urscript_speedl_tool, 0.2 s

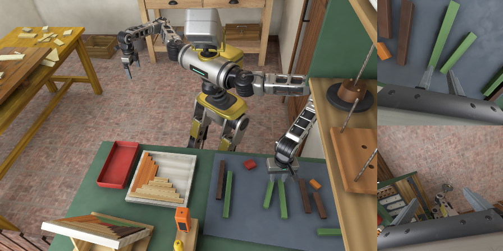R -393 874 1299, 0 100 0, 27 0 96, 110. L 288 979 599, -1 100 0, -100 -1 0, 35. Base. Camera 1049, -6 72 69, 100 8 0

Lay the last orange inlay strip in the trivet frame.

speedl(in_tool([0.000, 0.000, 0.000, 0.00, 0.00, 0.00]), a=5) # right
rq_move(0) # right
speedl(in_tool([0.013, -0.203, 0.009, -0.01, 0.00, -0.70]), a=5) # left
rq_move(174) # left
set_base([0.000, 0.000, 0.00])
